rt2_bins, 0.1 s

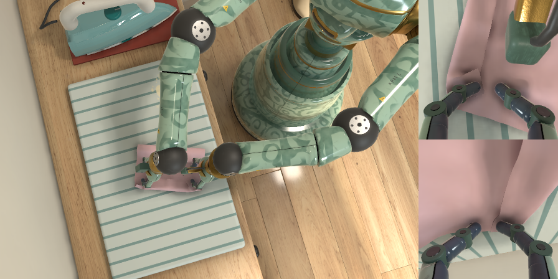R 606 -234 34, 34 -33 -88, 81 58 9, 12, tips 0 -11 96, 0 12 97. L 550 -131 33, 34 -33 -88, -81 -58 -9, 12, tips 0 11 96, 0 -11 96. Camera 584 -70 970, -14 -7 -99, -49 87 0

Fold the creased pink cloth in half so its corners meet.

0 127 128 128 127 130 128 191 128 122 128 128 133 128 127 128 128 127 130 128 190 128 133 128 128 123 128
